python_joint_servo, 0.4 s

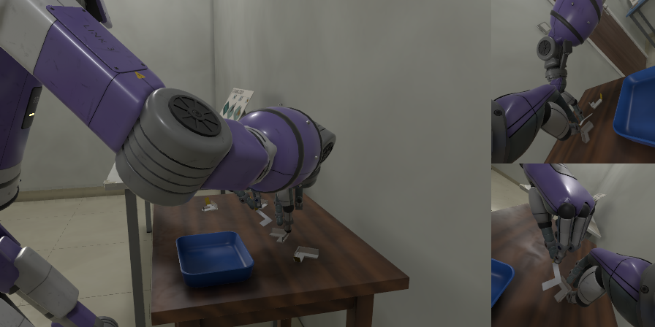R joints 69 29 -60 84 77 -56 -44, 491 -23 36, 0 6 -100, 18 98 6, 13, tips 12 33 124, 24 61 125, 6 61 125, -10 40 66. L joints 42 34 -60 122 -11 -51 34, 431 -5 78, 43 -9 -90, -68 62 -39, 0, tips 15 -40 123, 17 -52 125, 6 -44 66, -10 -41 59. Torso joints 426. Base. Camera 256 -713 331, 21 95 -23, 98 -22 0
right.servo_j([1.196, 0.515, -1.052, 1.463, 1.351, -0.970, -0.770])
right.gripper.move(0.013)
right.move_thumb(0.012, 0.033, 0.124)
right.move_index(0.024, 0.061, 0.125)
right.move_middle(0.006, 0.061, 0.125)
right.move_ring(-0.010, 0.040, 0.066)
left.servo_j([0.731, 0.590, -1.041, 2.124, -0.186, -0.882, 0.600])
left.gripper.move(0.000)
left.move_thumb(0.015, -0.040, 0.123)
left.move_index(0.017, -0.052, 0.125)
left.move_middle(0.006, -0.044, 0.066)
left.move_ring(-0.010, -0.041, 0.059)
torso.move(0.426)
base.move(0.000, 0.000, 0.000)

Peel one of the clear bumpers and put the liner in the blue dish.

right.servo_j([1.266, 0.447, -1.062, 1.305, 1.513, -1.142, -1.131])
right.move_thumb(0.015, 0.033, 0.124)
right.move_index(0.023, 0.061, 0.125)
left.servo_j([0.759, 0.619, -1.091, 2.202, -0.103, -0.867, 0.536])
left.move_thumb(0.015, -0.044, 0.122)
left.move_index(0.017, -0.049, 0.124)
left.move_middle(0.006, -0.044, 0.067)
